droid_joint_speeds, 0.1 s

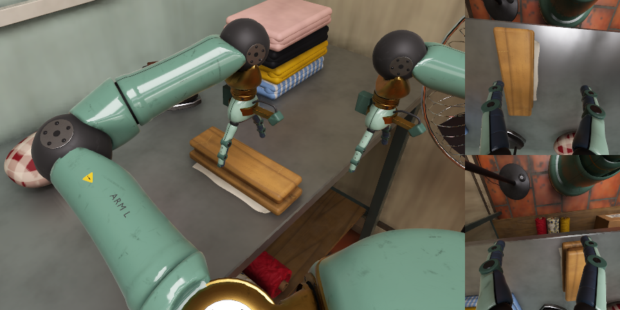R joints 113 34 -80 106 105 -103 -57, 393 -67 125, 0 0 -100, -67 74 0, 83, tips 0 -50 96, 0 49 97. L joints 119 47 -84 108 108 -104 20, 394 141 144, 0 0 -100, -72 70 0, 83, tips 0 50 96, 0 -50 97. Torso joints 199. Camera -78 164 531, 76 -1 -65, -2 -100 -1

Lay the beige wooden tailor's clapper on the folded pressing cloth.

done
